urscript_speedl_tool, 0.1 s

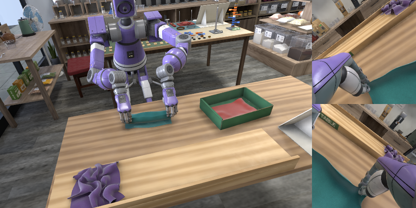R -183 607 753, 0 100 -1, 23 -1 -97, 0, tips 15 38 126, 21 50 126, 4 49 126, -13 47 122. L 23 606 777, 0 100 -1, -21 1 98, 0, tips 15 -35 125, 20 -48 125, 4 -50 127, -13 -46 122. Base. Camera 658, -4 57 82, 100 7 0

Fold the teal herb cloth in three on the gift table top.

speedl(in_tool([0.004, -0.019, -0.022, 0.00, 0.00, 0.00]), a=5) # right
rq_move(255) # right
set_thumb([0.000, 0.000, 0.000]) # right
set_index([0.000, 0.000, 0.000]) # right
set_middle([0.000, 0.000, 0.000]) # right
set_ring([0.000, 0.000, 0.000]) # right
speedl(in_tool([-0.009, 0.019, -0.021, 0.13, -0.01, 0.00]), a=5) # left
rq_move(255) # left
set_thumb([0.000, 0.000, 0.000]) # left
set_index([0.000, 0.000, 0.000]) # left
set_middle([0.000, 0.000, 0.000]) # left
set_ring([0.000, 0.000, 0.000]) # left
set_base([0.000, 0.000, 0.00])
